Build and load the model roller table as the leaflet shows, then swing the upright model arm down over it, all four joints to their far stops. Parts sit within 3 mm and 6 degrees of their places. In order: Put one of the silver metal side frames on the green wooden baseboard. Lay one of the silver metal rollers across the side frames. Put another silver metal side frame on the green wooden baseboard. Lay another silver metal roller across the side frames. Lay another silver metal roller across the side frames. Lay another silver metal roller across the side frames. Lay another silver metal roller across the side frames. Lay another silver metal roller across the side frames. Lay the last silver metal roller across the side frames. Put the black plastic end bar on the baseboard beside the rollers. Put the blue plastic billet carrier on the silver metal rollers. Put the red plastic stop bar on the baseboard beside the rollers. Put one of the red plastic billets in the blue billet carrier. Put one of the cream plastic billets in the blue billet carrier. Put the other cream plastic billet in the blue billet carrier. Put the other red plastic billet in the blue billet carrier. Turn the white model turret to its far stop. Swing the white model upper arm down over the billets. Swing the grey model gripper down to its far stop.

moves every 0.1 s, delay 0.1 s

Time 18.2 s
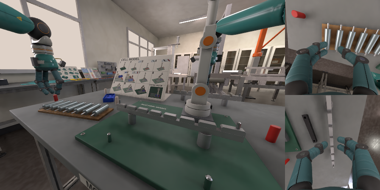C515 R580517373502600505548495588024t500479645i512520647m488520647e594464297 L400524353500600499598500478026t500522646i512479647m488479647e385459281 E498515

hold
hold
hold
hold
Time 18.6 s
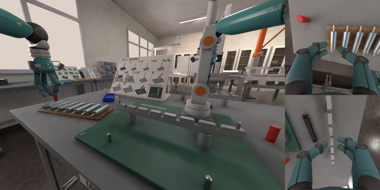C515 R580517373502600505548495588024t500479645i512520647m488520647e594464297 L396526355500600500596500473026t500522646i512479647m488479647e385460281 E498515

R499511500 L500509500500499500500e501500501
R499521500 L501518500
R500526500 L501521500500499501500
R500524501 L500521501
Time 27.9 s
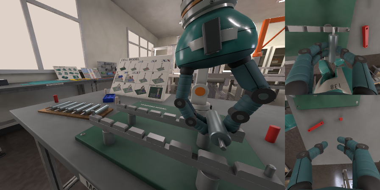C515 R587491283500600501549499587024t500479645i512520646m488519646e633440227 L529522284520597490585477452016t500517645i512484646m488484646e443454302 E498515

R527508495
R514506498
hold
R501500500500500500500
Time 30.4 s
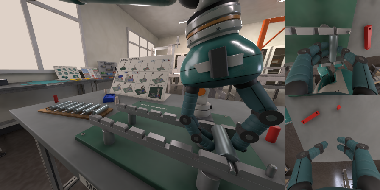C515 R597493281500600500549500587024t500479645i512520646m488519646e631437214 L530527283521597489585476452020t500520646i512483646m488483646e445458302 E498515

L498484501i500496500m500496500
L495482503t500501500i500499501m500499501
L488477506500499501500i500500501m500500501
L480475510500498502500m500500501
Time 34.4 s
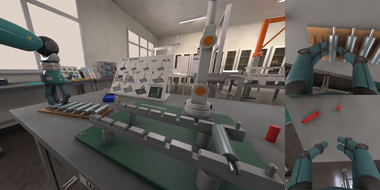C515 R597493281500600500549500587024t500479645i512520646m488519646e631437214 L406538353500600501597500475020t500519646i512482647m488482647e385465282 E498515

L500503500t500486494i500510496m500511496
L500502500t500484493i500512495m500513495
Lt500483493i500513495m500514495
L500500499t500482493i500514495m500515495
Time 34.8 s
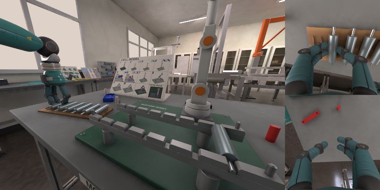C515 R597493281500600500549500587024t500479645i512520646m488519646e631437214 L406538353500600501597500475016t500517644i512484646m488484646e386465282 E498515

L500498499t500481491m500515494
L500493499i500515494
L501487500t500482492i500514494
L504480498500501500500t500483493i500514495e500488499
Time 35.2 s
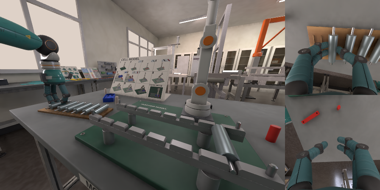C515 R597493281500600500549500587024t500479645i512520646m488519646e631437214 L406536352500600500597500475016t500517644i512484646m488484646e385464282 E498515

L509474496499502499500e500483497
L517464491499502498500e498482495
L524458485499502498500
L534462480499503497500t500483493i500513495m500514495
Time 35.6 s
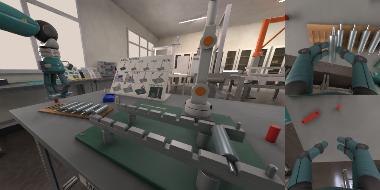C515 R597493281500600500549500587024t500479645i512520646m488519646e631437214 L412524349502600500596498473016t500517644i512484646m488484646e385459280 E498515

L544476474498503497500
L551488471498503497500t500484493
L554495470498503497500m500513495
L555500470498504497500e508496507
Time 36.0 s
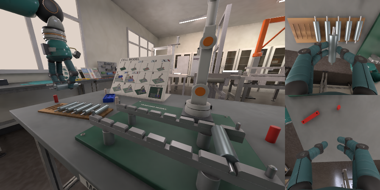C515 R597494281500600500549500587024t500479645i512520646m488519646e631437214 L431515338506600498595494468016t500517644i512484646m488484646e384453278 E498515

L555501471499504497500e511494509
L555501471498503497500
L555500471498503496500
L554499471498503496500
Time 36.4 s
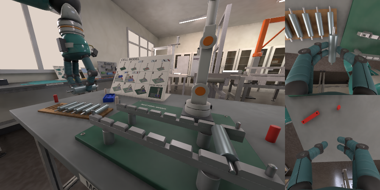C515 R597493281500600500549500587024t500479645i512520646m488519646e631437214 L458515323510599495592489463016t500517644i512484646m488484646e391451284 E498515

L554498471499503497500
L554499470499503497500e529496518
L554500470498503497500
L553501471498503497500
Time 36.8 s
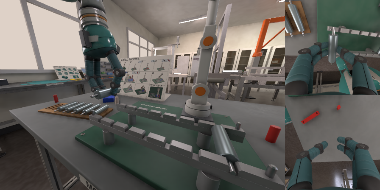C515 R597493281500600500549500587024t500479645i512520646m488519646e631437214 L479514312513599493590485460016t500517644i512484646m488484646e399451290 E498515

L553502471499504496500
L553503471499504496500
L552505470499503497500e542500514
L550510472499503497500
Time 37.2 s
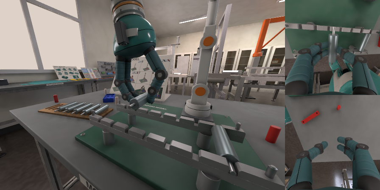C515 R597494281500600500549500587024t500479645i512520646m488519646e631437214 L502516299517598490587480455016t500517644i512484646m488484646e415452297 E498515

L546514474499503497500
L537515480499502497500
L525514486499501498500
L513509493
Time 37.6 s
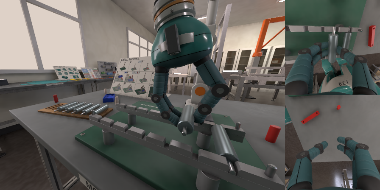C515 R597493281500600500549500587024t500479645i512520646m488519646e630437214 L520521289520597489585477453016t500517644i512484646m488484646e433454301 E498515

hold
hold
hold
hold
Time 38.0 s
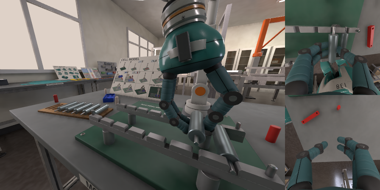C515 R597493281500600500549500587024t500479645i512520646m488519646e631437214 L522523288521597488585476453016t500517644i512484646m488484646e436456302 E498515

L500501499
L500503499501500499500
L500505499
L500506500
L501506501
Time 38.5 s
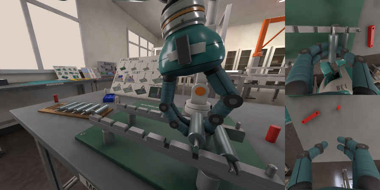C515 R597493281500600500549500587024t500479645i512520646m488519646e631437214 L522524287522597489585476452016t500517644i512484646m488484646e436456302 E498515

L501505501
L500505500
L500506499
L500506499
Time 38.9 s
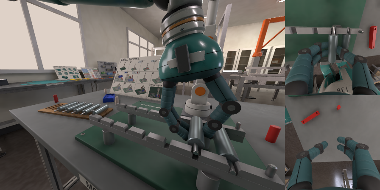C515 R597493281500600500549500587024t500479645i512520646m488519646e631437214 L522526288522597489585476453016t500517644i512484646m488484646e436458302 E498515

L500504500
hold
hold
Lt500489496i500509497m500510497
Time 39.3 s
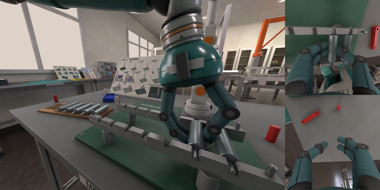C515 R597493281500600500549500587024t500479645i512520646m488519646e631437214 L522528287522597489585476452016t500517644i512484646m488484646e436459302 E498515

L499501501t500497499i500503499m500503499
L498500501t500501500i500499500m500499500
L498499501t500502500i500497500m500498500
L499493501t500502500i500496500m500496500
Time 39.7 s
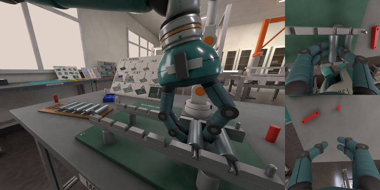C515 R597493281500600500549500587024t500479645i512520646m488519646e631437214 L522528288522597489585476453019t500520645i512483646m488483646e436459302 E498515

L499487501t500503500i500496500m500496500
L497483502
L494480504500499501500t500499500i500499500m500499500
L485476509t500499500e485483496
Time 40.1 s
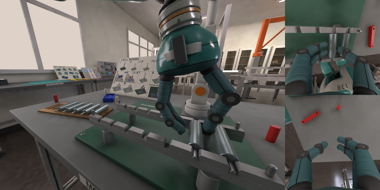C515 R597493281500600500549500587024t500479645i512520646m488519646e631437214 L521522288521597489585476453026t500522645i512479646m488479646e435456302 E498515

L476475513501498502500
L463483521501497503500t500501500
L453493527501497503500
L446500531501497503500
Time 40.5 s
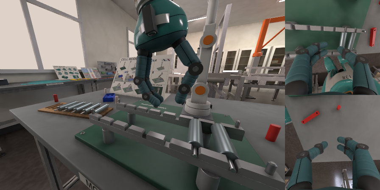C515 R597493281500600500549500587024t500479645i512520646m488519646e630437214 L508513296519598491587479455025t500521645i512479646m488479646e425450300 E498515

L444501532501496504500e457500485
L445501531501496504500e461498483
L446501531501496504500e466499483
L447501532501496504500e469500483
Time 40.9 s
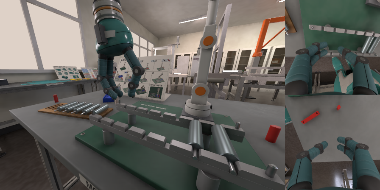C515 R597493281500600500549500587024t500479645i512520646m488519646e631437214 L484514309515599494590484460026t500522645i512479646m488479646e406450293 E498515

L446501532501497504500
L446499532502497504500
L445499532502496504500
L445500532501496504500
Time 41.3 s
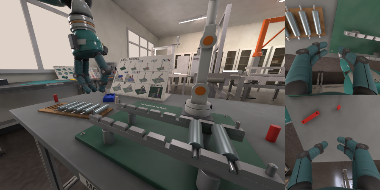C515 R597493281500600500549500587024t500479645i512520646m488519646e631437214 L461514324510599496593490465026t500522645i512479646m488479646e394451286 E498515

L444502533501496504500
L445506533502497504500e490502492
L446510532502497504500e493502494
L450515529501496503500
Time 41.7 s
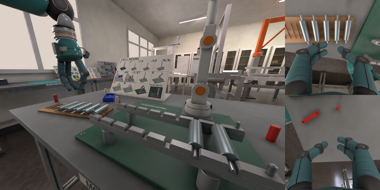C515 R597493281500600500549500587024t500479645i512520646m488519646e631437214 L436516338505600498595495470026t500522645i512479646m488479646e387452281 E498515

L454520526501496503500
L464521522502497503500
L475517517502498503500
L487510509
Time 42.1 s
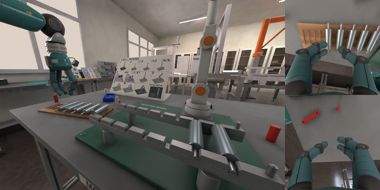C515 R597493281500600500549500587024t500479645i512520646m488519646e631437214 L419524349501600500597499475026t500522645i512479646m488479646e386456281 E498515

hold
hold
hold
hold
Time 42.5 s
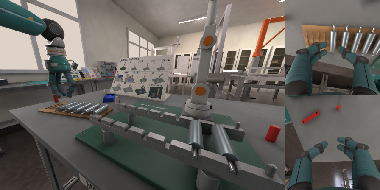C515 R597493281500600500549500587024t500479645i512520646m488519646e631437214 L416525350500600500597500475026t500522645i512479646m488479646e386458282 E498515

L500510500
L500519500
L500523500
L499522500500499500500
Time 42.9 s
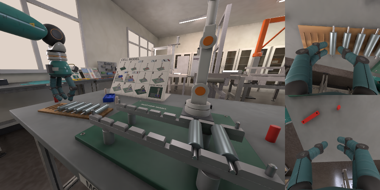C515 R597493281500600500549500587024t500479645i512520646m488519646e631437214 L416530350500600500597500475026t500522645i512479646m488479646e387460282 E498515

L500519501
L500515501t500497500i500503500m500503500
L501509500t500496500i500504500m500504500
L500504500
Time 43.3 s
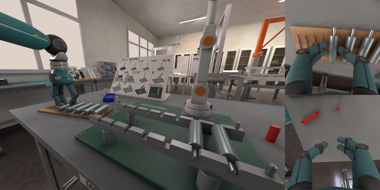C515 R597493281500600500549500587024t500479645i512520646m488519646e631437214 L416538350500600500597500476023t500521645i512480646m488481646e387463283 E498515

L500502500t500501500i500499500m500499500
Lt500490497i500506498m500507498
L499501500t500480491i500514494m500515494
L499500500t500473486i500520491m500521491
Lt500476487i500519492
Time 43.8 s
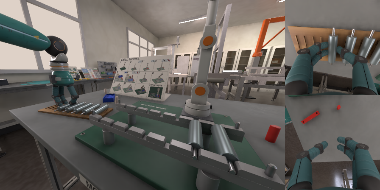C515 R597493281500600500549500587024t500479645i512520646m488519646e631437214 L417538350500600500597500476017t500517644i512483645m488483646e387464283 E498515

L499498500t500476488m500520492
L499493499
L501487499i500519493
L505481498500501499500
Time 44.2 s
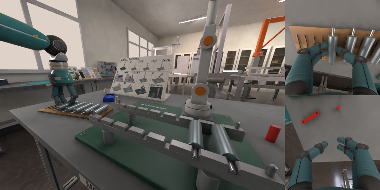C515 R597493281500600500549500587024t500479645i512520646m488519646e631437214 L416537350500600500597500476015t500516644i512484645m488484646e387463283 E498515

L509476495
L514466491499502498500e498482495
L520459487498503497500t500478489e499480495
L531463482498504497500t500478490i500518493m500519492e501482497
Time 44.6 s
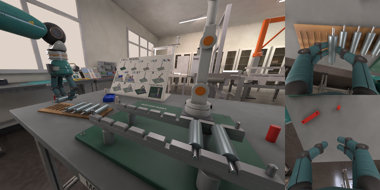C515 R597493281500600500549500587024t500479645i512520646m488519646e631437214 L420527348502600500597498474015t500516644i512484646m488484646e386458281 E498515

L540474478499503497500t500479490
L547487474498503497500
L551494471498504497500m500518493
L553499469498504497500
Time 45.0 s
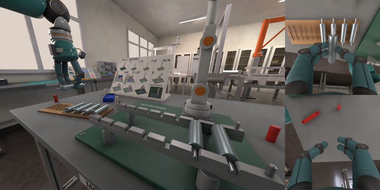C515 R597493281500600500549500587024t500479645i512520646m488519646e631437214 L436515339506600498595494469015t500516644i512484646m488484646e387452281 E498515

L553499470499503496500
L553498470499503496500e515495511
L552498470498504496500t500480491i500517493
L551500469498504497500
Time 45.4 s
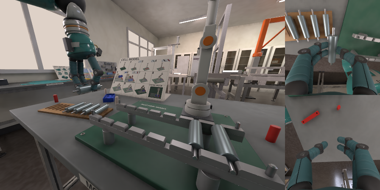C515 R597493281500600500549500587024t500479645i512520646m488519646e631437214 L459514325510599496593489464015t500516644i512484646m488484646e392451285 E498515

L550502470498504497500
L551503470498503496500
L551502469498503496500e530500516
L551502469499504496500e533497515
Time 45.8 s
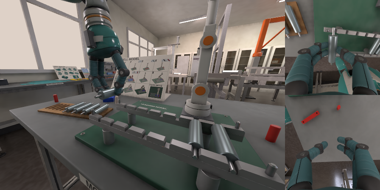C515 R597493281500600500549500587024t500479645i512520646m488519646e631437214 L481515312514599492590484460016t500516644i512484646m488484646e402451292 E498515

L550503471499504497500
L548509473499503497500m500517493
L543514475499503496500
L532516480499503497500
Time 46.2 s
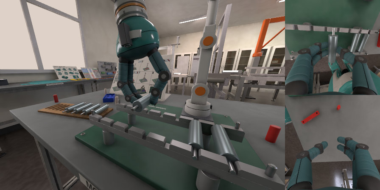C515 R597493281500600500549500587024t500479645i512520646m488519646e631437214 L503517299518598490587479455016t500516644i512484646m488484646e418452298 E498515

L521514486499502498500
L510508493
hold
hold
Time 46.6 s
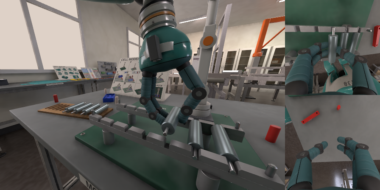C515 R597493281500600500549500587024t500479645i512520646m488519646e631437214 L513522292521597488585476453016t500516644i512484646m488484646e427456301 E498515

hold
hold
L501500500
L501502500
